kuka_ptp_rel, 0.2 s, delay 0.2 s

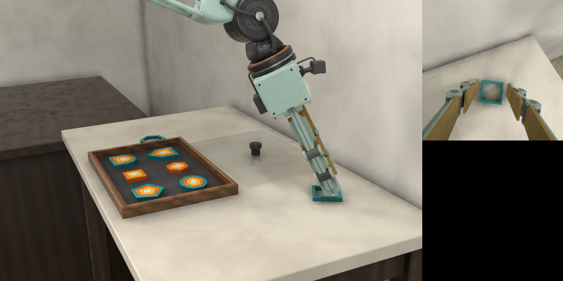R joints 13 82 33 -11 41 24, 1223 -330 47, 38 -22 -90, -51 -86 0, 69. Torso joints 230. Camera 647 -1132 459, 36 87 -33, 92 -39 -3

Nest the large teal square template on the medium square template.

PTP_REL {A1 -0.01, A2 0.36, A3 -0.30, A4 -0.02, A5 -0.05, A6 0.03}
